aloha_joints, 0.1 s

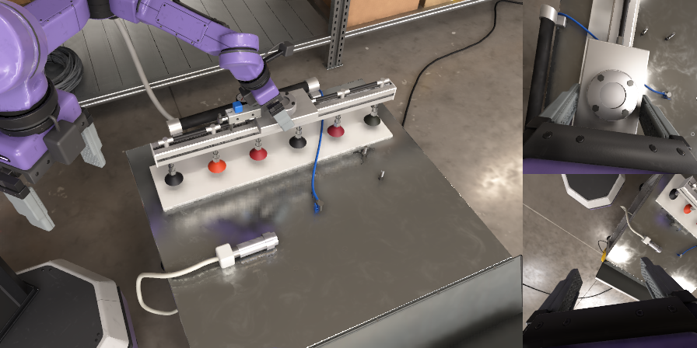R joints 142 2 72 71 104 117 -156, 421 63 1064, 0 0 -100, 0 100 0, 94. L joints 125 89 48 98 45 81 36, 497 580 758, 30 29 -91, 71 -71 0, 90. Torso joints 580. Camera 786 -166 1535, -25 57 -79, 92 39 -1
[2.176, 1.560, 0.834, 1.706, 0.788, 1.413, 0.620, 0.96, 2.476, 0.033, 1.260, 1.247, 1.812, 2.049, -2.719, 1.00, 0.580]

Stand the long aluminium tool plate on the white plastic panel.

[2.169, 1.567, 0.828, 1.719, 0.776, 1.399, 0.640, 0.85, 2.478, 0.044, 1.263, 1.262, 1.813, 2.043, -2.712, 1.00, 0.580]
